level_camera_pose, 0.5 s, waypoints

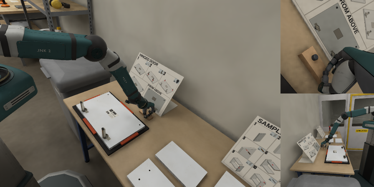R 136 749 721, 21 96 -16, 69 -3 72, 5, tips 17 30 106, 19 58 108, 7 43 74. Base. Camera 1562, 6 62 79, 100 -10 0
R534687430521596484569497572005t500500500i500500500m500500500 B500500500

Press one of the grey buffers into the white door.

R534684430521596483569497572000t501506498i501494498m500500497
